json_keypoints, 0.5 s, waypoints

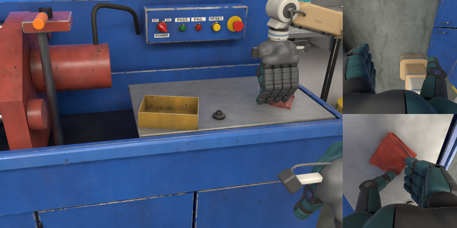R 454 -399 43, 0 0 -100, -3 100 0, 25, tips 0 -27 180, 43 24 183, 14 24 183, -14 24 183, -43 24 183. L 658 243 88, 0 0 -100, 0 -100 0, 156, tips 0 97 180, 43 -93 183, 14 -93 183, -14 -93 183, -43 -93 183. Camera 968 536 495, -18 -87 -46, -98 20 1
{"right": {"points": [453.4, -399.7, 163.0, 454.5, -421.8, 42.9, 453.3, -376.6, 43.1], "thumb": [0.0, -26.9, 179.9], "index": [42.7, 24.1, 183.4], "middle": [14.2, 24.1, 183.4], "ring": [-14.2, 24.1, 183.4], "little": [-42.7, 24.1, 183.4]}, "left": {"points": [658.2, 242.1, 207.8, 657.9, 154.3, 87.5, 658.0, 330.7, 88.1], "thumb": [0.0, 96.6, 180.2], "index": [42.7, -93.4, 183.4], "middle": [14.2, -93.4, 183.4], "ring": [-14.2, -93.4, 183.4], "little": [-42.7, -93.4, 183.4]}}

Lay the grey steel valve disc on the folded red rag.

{"right": {"points": [453.7, -399.9, 198.4, 454.7, -422.4, 78.3, 453.6, -376.5, 78.5], "thumb": [0.0, -27.8, 179.7], "index": [42.7, 23.5, 183.1], "middle": [14.2, 23.5, 183.1], "ring": [-14.2, 23.5, 183.1], "little": [-42.7, 23.5, 183.1]}, "left": {"points": [658.1, 242.3, 207.8, 657.8, 154.5, 87.6, 657.9, 330.9, 88.1]}}
